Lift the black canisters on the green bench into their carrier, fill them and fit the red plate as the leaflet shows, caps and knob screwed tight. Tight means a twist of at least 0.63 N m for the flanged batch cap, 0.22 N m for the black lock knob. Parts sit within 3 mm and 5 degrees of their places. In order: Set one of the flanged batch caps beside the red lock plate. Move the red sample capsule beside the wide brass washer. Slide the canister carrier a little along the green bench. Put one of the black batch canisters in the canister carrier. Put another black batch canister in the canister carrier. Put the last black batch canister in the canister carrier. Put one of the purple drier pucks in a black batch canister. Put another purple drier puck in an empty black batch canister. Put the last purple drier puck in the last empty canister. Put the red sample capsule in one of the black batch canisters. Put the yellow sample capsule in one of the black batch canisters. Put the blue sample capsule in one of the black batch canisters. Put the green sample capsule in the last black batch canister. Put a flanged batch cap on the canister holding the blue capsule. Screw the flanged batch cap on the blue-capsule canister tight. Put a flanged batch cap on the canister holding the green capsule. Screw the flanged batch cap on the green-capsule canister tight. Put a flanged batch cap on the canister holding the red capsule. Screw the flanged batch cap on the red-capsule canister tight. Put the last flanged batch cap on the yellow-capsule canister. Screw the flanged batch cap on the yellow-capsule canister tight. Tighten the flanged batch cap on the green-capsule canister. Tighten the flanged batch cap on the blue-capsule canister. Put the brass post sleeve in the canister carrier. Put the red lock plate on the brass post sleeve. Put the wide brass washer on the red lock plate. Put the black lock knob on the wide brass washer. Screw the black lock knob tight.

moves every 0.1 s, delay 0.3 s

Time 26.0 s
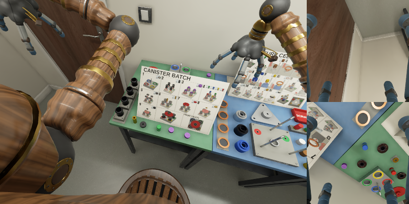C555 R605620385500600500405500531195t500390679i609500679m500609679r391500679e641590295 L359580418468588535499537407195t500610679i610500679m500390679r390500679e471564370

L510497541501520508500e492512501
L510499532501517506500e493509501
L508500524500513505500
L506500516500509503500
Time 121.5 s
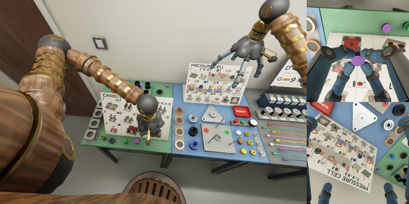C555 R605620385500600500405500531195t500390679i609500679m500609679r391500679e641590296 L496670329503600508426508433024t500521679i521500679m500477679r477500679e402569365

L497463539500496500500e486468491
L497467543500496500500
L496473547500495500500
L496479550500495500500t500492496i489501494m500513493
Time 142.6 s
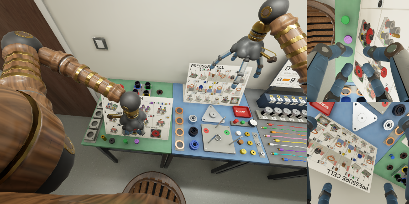C555 R605621385500600500405500531195t500390679i609500679m500609679r391500679e641591296 L472682327494600506433492574037t500528680i528500679m500472679r472500679e387575357

L500518493501505500500
hold
hold
hold
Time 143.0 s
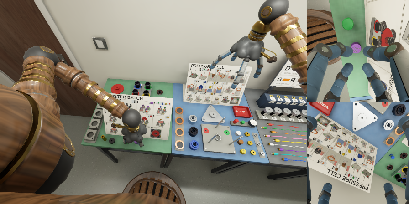C555 R605621385500600500405500531195t500390679i609500679m500609679r391500679e641591296 L472700322495600507447491584037t500528680i528500679m500472679r472500679e392585358

L499512500500499500500
L498525501
L498527500
L500522499
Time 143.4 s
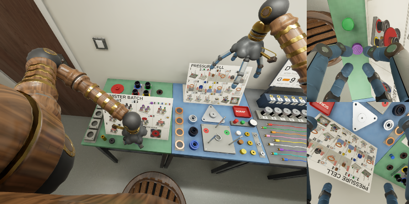C555 R605621385500600500405500531195t500390679i609500679m500609679r391500679e641591296 L472702322495600507447491584037t500528680i528500679m500472679r472500679e391587357

L500513499
hold
hold
Lt500496500i497500500m500503500r503500500
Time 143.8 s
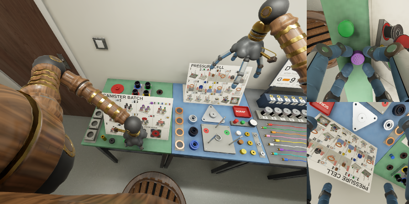C555 R605621385500600500405500531195t500390679i609500679m500609679r391500679e641591295 L472712322495600507446491584037t500528680i528500679m500472679r472500679e392593356

Lt500494500i494500500m500506500r505500500
Lt500493500r505500500
Lt500493499i494500499m500506499r506500499
Lt500498499i499500499m500501499r506500499
Lt500496498i495500498m500506498r504500498
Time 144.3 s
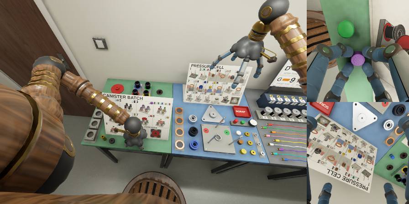C555 R605621385500600500405500531195t500390679i609500679m500609679r391500679e641591296 L472712322495600507446491584029t500524680i524500679m500475679r475500679e392593356

Lt500493496i490501495m500510495r508500495
Lt500491496i488501494m500513494r510500494
hold
Lt500492496
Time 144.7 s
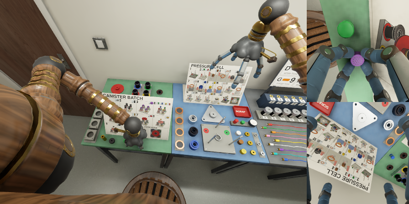C555 R605621385500600500405500531195t500390679i609500679m500609679r391500679e641591296 L472712322495600507446491584026t500522680i523500679m500476680r478500679e392593356

Lr510500495
Li489500495m500513494
Lt500492496r511500495
L500498499i488501494m500513493
L501488501t500491495
L501475504m501514493
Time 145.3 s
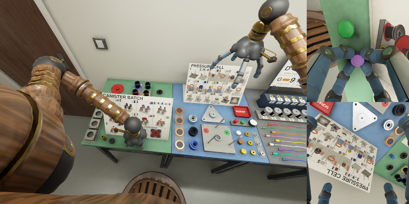C555 R605621385500600500405500531195t500390679i609500679m500609679r391500679e641591296 L472712322495600507446491584024t500521679i522499679m500477679r478500679e392593356

L502461508
L503452512500501500500
L504449515499502500500
L504449516499503500500
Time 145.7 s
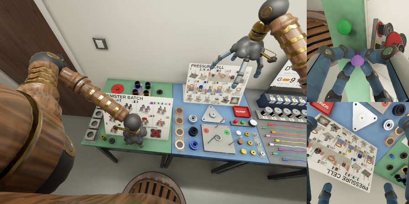C555 R605621385500600500405500531195t500390679i609500679m500609679r391500679e641591295 L472701324495600508446491584024t500521679i522500679m500477679r478500679e391585357

L505449518500503500500
L505449520500502500500
L505450522500503500500
L506452525500503500500e499448492
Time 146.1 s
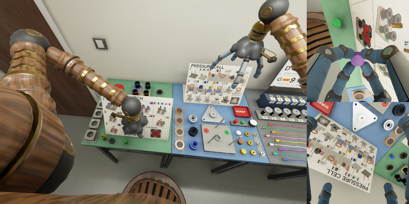C555 R605621385500600500405500531195t500390679i609500679m500609679r391500679e641591295 L474679332496600507450491586024t500521679i522500679m500477679r478500679e390563359

L507454528500503500500e499452490
L507456532500503500500e497459488
L508459536500503500500e499467490
L509465541500503500500e499482494
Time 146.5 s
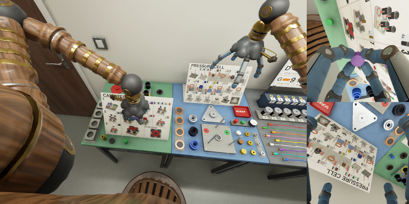C555 R605620385500600500405500531195t500390679i609500679m500609679r391500679e641590296 L477657343496600508453491588024t500521679i522500679m500477679r478500679e389539355

L509474546500503500500e494506499
L509484550500503499500e498517504
L508498552500503500500
L508510551500503500500
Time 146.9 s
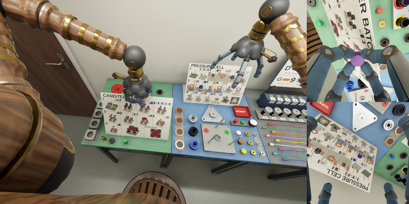C555 R605620385500600500405500531195t500390679i609500679m500609679r391500679e641591296 L480642362496600508458491590024t500521679i522500679m500477679r478500679e387532352

L507522546501503500500e515524515
L506531543502503500500e516525515
L504537538502503500500e514530514
L502541534501503500500e514532513
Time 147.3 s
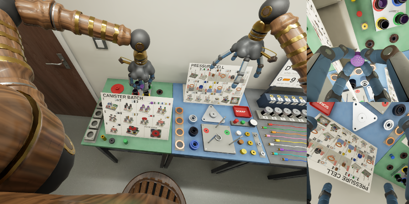C555 R605620385500600500405500531195t500390679i609500679m500609679r391500679e641591295 L484645384496600506462493592024t500521679i522500679m500477679r478500679e391540357

L501544531e515533512
L501546528502502499500e514536510
L501548525502502499500e515537509
L499548523502502500500e516536507
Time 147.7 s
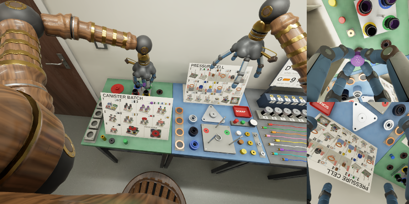C555 R605620385500600500405500531195t500390679i609500679m500609679r391500679e641591295 L485663400496600506466493594024t500521679i522500679m500477679r478500679e397553362

L499543519e515530506
L499535513501501500500
L500519506
L500506501
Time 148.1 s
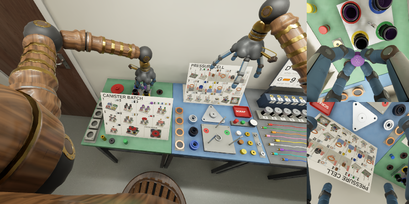C555 R605620385500600500405500531195t500390679i609500679m500609679r391500679e641591295 L485684411497600507469493595024t500521679i522500679m500477679r478500679e402567365

L499500499
hold
L500499499501500500500
hold
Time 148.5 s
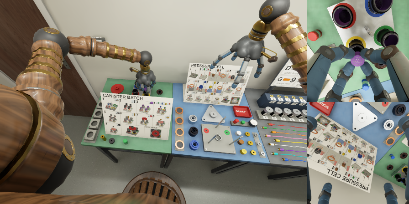C555 R605620385500600500405500531195t500390679i609500679m500609679r391500679e641591295 L485689413497600507469492595024t500521679i522500679m500477679r478500679e404571365

L500503499
L500508499
L500511499
L500511499
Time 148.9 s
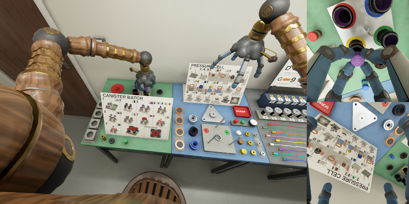C555 R605620385500600500405500531195t500390679i609500679m500609679r391500679e641591295 L485689413497600508469492595024t500521679i522500679m500477679r478500679e404571365

L500507499
L501502498
hold
hold
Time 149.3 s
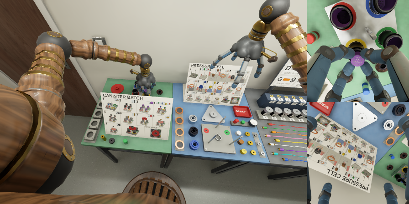C555 R605620385500600500405500531195t500390679i609500679m500609679r391500679e641591295 L485694413497600508469492595024t500521679i522500679m500478679r478500679e405574365

hold
L500500501
L500500502
L499500500
L498500499
